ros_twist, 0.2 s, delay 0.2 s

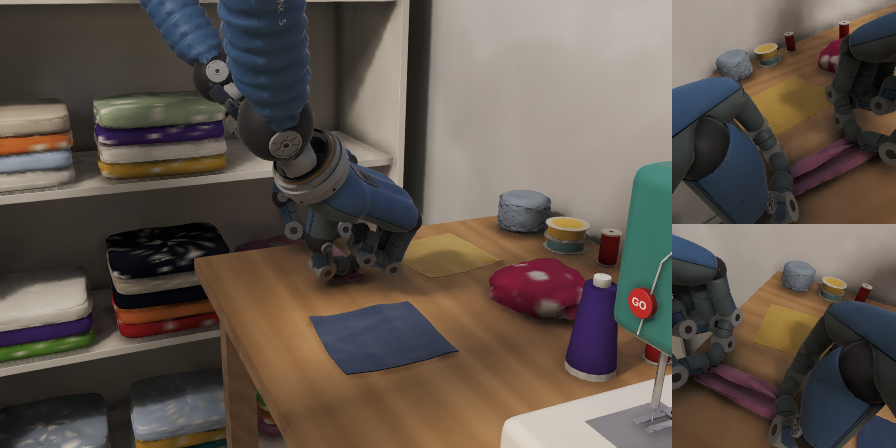R 685 137 771, 1 34 -94, 100 6 3, 0, tips 30 61 176, 34 82 179, 11 72 102, -19 69 91. L 694 258 772, -4 -34 -94, -98 22 -4, 0, tips 29 -62 176, 34 -82 178, 11 -72 102, -18 -68 91. Camera 324 -689 1157, 36 87 -33, 93 -38 0

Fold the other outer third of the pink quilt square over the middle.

right_twist: {linear: {x: 0.000, y: 0.000, z: 0.000}, angular: {x: 0.00, y: 0.00, z: 0.00}}
right_gripper: {position: 0.015}
right_thumb: {thumb_x: 0.002, thumb_y: -0.009, thumb_z: 0.002}
right_index: {index_x: -0.002, index_y: 0.017, index_z: 0.001}
right_middle: {middle_x: -0.003, middle_y: -0.001, middle_z: 0.021}
right_ring: {ring_x: 0.000, ring_y: -0.008, ring_z: 0.015}
left_twist: {linear: {x: 0.000, y: 0.000, z: 0.000}, angular: {x: 0.00, y: 0.00, z: 0.00}}
left_gripper: {position: 0.015}
left_thumb: {thumb_x: 0.000, thumb_y: 0.009, thumb_z: -0.003}
left_index: {index_x: -0.003, index_y: -0.020, index_z: 0.000}
left_middle: {middle_x: -0.002, middle_y: -0.002, middle_z: 0.012}
left_ring: {ring_x: 0.000, ring_y: 0.003, ring_z: 0.027}
